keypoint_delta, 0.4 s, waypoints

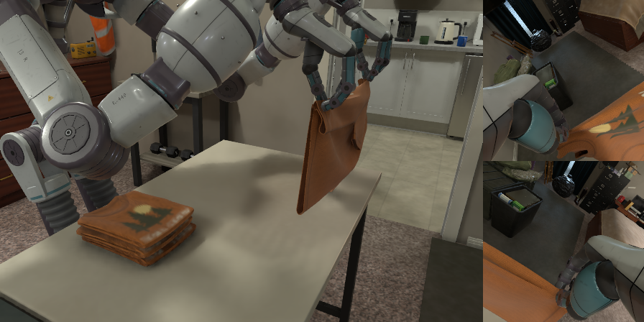R 163 176 731, 0 100 0, 88 0 -48, 0, tips 24 54 150, 32 71 154, 6 67 153. L 336 176 1041, 0 100 0, -88 0 48, 0, tips 21 -61 149, 26 -72 156, 6 -61 152. Base. Camera 515, 1 39 92, 100 -1 0

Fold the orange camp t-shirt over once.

R494511503503501498503500498t502524489i497480491m500494497 L493512503503499499503499499t505479489i503526489m500505497
